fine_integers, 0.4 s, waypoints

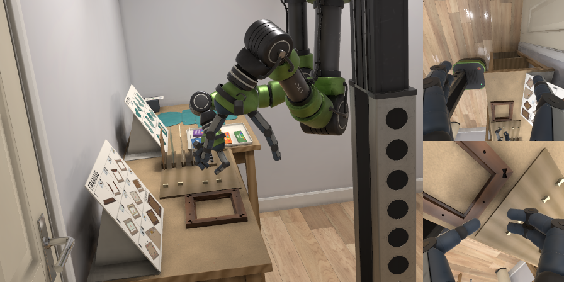R 412 -173 891, 18 -12 -98, 68 -70 21, 38, tips 0 -28 130, 12 28 131, -12 27 131. L 358 496 1157, 2 2 -100, 99 -14 2, 126, tips 0 75 145, 12 -74 147, -12 -74 147. Base. Camera 446 1558 1502, -3 -96 -28, -99 6 -11
41175,-17269,89120,27363,11230,1890,3809,0,-2789,13000,1151,2759,13128,-1151,2699,13090,35846,49608,115726,-23712,-20596,-430,12610,0,7518,14543,1151,-7409,14653,-1152,-7409,14653,0,0,0

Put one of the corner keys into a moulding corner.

40878,-22260,88120,29248,7282,1201,2065,0,-1832,12954,1151,1793,13075,-1152,1701,13043,35840,49627,115716,-23710,-20595,-433,12610,0,7519,14542,1151,-7410,14652,-1151,-7410,14652,-7,-39,-2
